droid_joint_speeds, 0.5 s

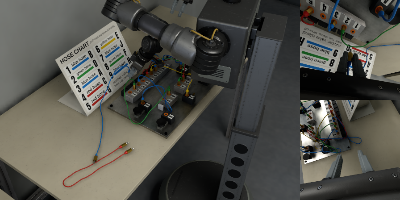R joints 105 92 -109 116 -60 22 -130, 383 -441 244, 20 54 -82, 94 -35 0, 40. L joints 101 -11 -125 121 -72 -30 -136, 442 35 164, 48 1 -87, -2 100 0, 13. Torso joints 873. Base. Camera -114 1291 1232, 26 -70 -67, -93 -36 1

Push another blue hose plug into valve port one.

[0.00, 0.01, 0.00, 0.00, 0.00, 0.00, -0.01, 0.63, -0.25, -0.06, -0.19, -0.22, 0.09, -0.20, -0.10, 0.94, 0.000, 0.000, 0.000, 0.000]
